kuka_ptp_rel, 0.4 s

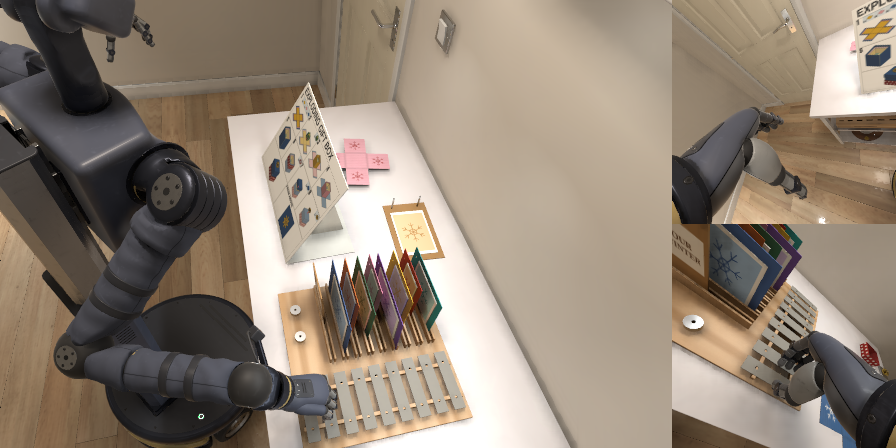R joints -53 -4 76 125 66 -65 -25, 52 -535 58, 0 0 -100, 82 -58 0, 24, tips 15 28 123, 21 65 125, 4 69 125, -12 70 122, -28 72 109. L joints 61 124 -40 142 102 -59 30, 317 374 342, 0 0 -100, -100 0 0, 96, tips 15 12 123, 21 -106 124, 4 -106 125, -13 -107 122, -28 -104 102. Torso joints 719. Base. Camera -168 -729 1002, 50 38 -78, 66 -75 6

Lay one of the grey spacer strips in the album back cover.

R: PTP_REL {A1 0.14, A2 -0.13, A3 -0.12, A4 -0.12, A5 -0.12, A6 0.10, A7 -0.21}
R: GRIP(29.6)
R: SET_thumb({thumb_x -0.3, thumb_y -3.1, thumb_z 0.8})
R: SET_index({index_x 0.0, index_y 2.9, index_z 1.3})
L: PTP_REL {A1 0.02, A2 0.02, A3 -0.07, A4 0.02, A5 -0.04, A6 0.04, A7 0.00}
